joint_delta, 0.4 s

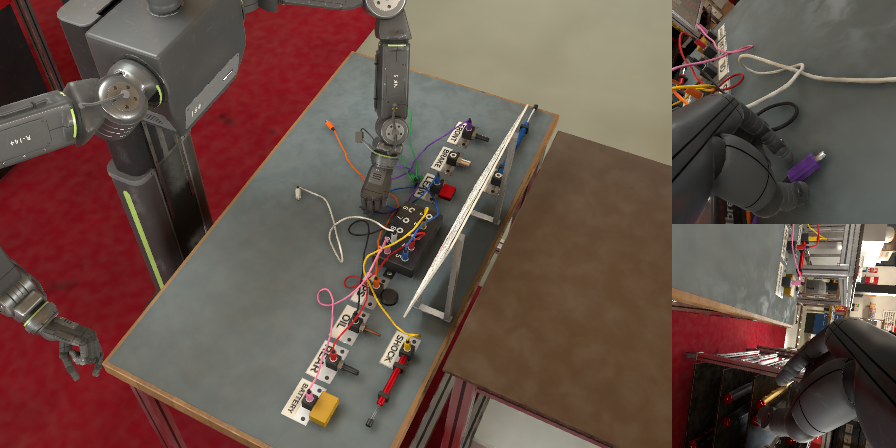R joints 50 121 -131 112 -106 -42 123, 156 -555 147, 44 -55 -71, 78 62 0, 12, tips 13 22 105, 13 57 105, 6 36 62, -8 34 56, -18 33 50. L joints 84 34 -144 91 1 12 62, 414 140 19, -1 0 -100, -8 100 0, 11, tips 13 -23 105, 13 -56 106, 5 -37 62, -8 -34 55, -18 -33 50. Torso joints 790. Base. Camera 900 -897 1381, -31 55 -78, 89 46 -3

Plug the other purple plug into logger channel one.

R502498498499502500498501i500500500m500500500r500500499l500500500 L473502521480464503515500t500500500i500500500m500500500r500500499l500500499 T501 B500500500
